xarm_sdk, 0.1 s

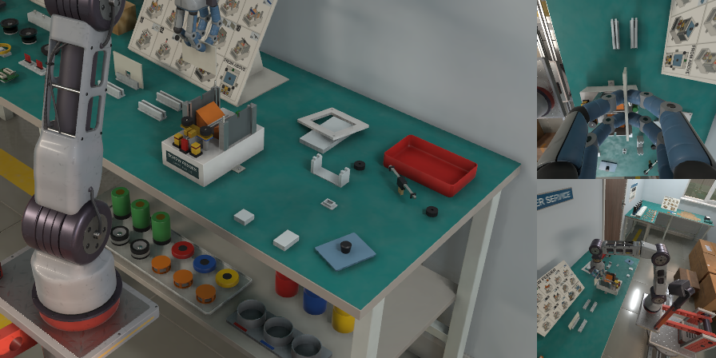R 808 131 228, 0 -1 -100, 100 -3 0, 0, tips 18 -8 144, 18 6 144, -18 7 144, -18 -7 144. Base. Camera -389 -1053 1100, 62 51 -59, 64 -76 2
arm.set_servo_cartesian([808.1, 131.4, 228.1, -180.0, 0.3, 88.5])
arm.set_gripper_position(0)
arm.move_thumb(18.3, -7.5, 144.3)
arm.move_index(18.4, 6.5, 143.8)
arm.move_middle(-18.4, 7.1, 143.8)
arm.move_ring(-18.4, -6.8, 144.2)
base.move(0.0, 0.0, 0.0)

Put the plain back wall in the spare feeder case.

arm.set_servo_cartesian([810.9, 86.8, 231.9, -180.0, 0.6, 88.5])
arm.set_gripper_position(2)
arm.move_thumb(18.3, 7.7, 135.8)
arm.move_index(18.4, -16.4, 130.3)
arm.move_middle(-18.4, -16.6, 130.4)
arm.move_ring(-18.4, 17.6, 129.6)
base.move(0.0, 0.1, 0.0)
